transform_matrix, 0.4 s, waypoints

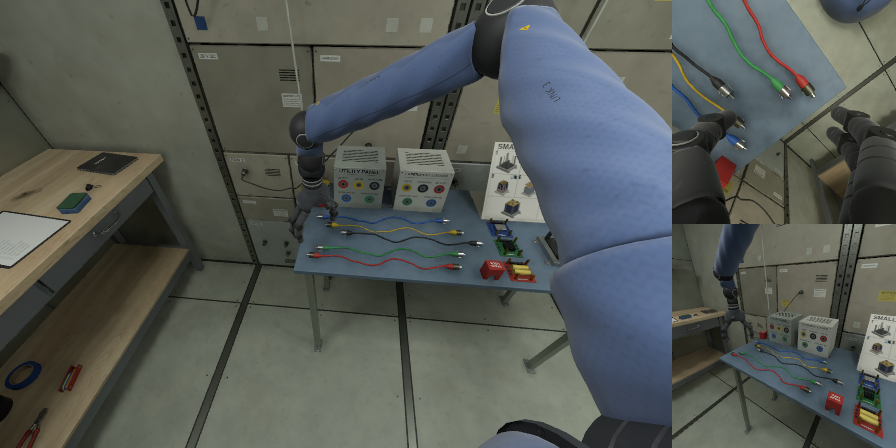R 804 -54 107, 2 1 -100, -49 87 0, 124, tips 0 -75 177, 15 72 178, -15 72 178. Base. Camera 136 -21 759, 71 -11 -70, -16 -99 0
matrix: -0.872 -0.490 0.016 0.804 -0.489 0.872 0.006 -0.054 -0.017 -0.002 -1.000 0.107; gripper: 0.124; thumb: 0.000 -0.075 0.177; index: 0.015 0.072 0.178; middle: -0.015 0.072 0.178
base: 0.000 0.000 0.000

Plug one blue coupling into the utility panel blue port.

matrix: -0.787 -0.617 0.017 0.837 -0.617 0.787 0.010 -0.066 -0.019 -0.002 -1.000 0.107; gripper: 0.097; thumb: 0.000 -0.064 0.177; index: 0.015 0.053 0.178; middle: -0.015 0.053 0.178
base: 0.000 0.001 0.000
